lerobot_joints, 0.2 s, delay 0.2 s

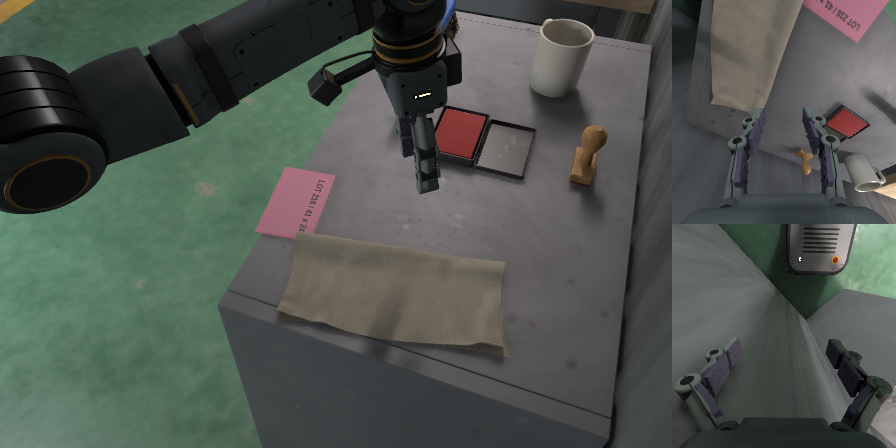R joints -18 0 128 0 -110 0, 322 -216 115, 0 0 -100, 0 100 0, 106. L joints 30 17 72 18 -95 -16, 591 335 139, 14 -4 -99, 19 98 -1, 51. Torso joints 931. Camera 323 -91 602, 24 61 -75, 92 -39 -3
{"right_j1.pos": -17.9, "right_j2.pos": -0.1, "right_j3.pos": 127.9, "right_j4.pos": -0.2, "right_j5.pos": -110.0, "right_j6.pos": -0.1, "right_grip.pos": 100, "left_j1.pos": 30.2, "left_j2.pos": 17.3, "left_j3.pos": 71.9, "left_j4.pos": 18.2, "left_j5.pos": -95.0, "left_j6.pos": -16.1, "left_grip.pos": 48, "t1.pos": 931.5}

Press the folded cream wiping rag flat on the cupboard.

{"done": true}
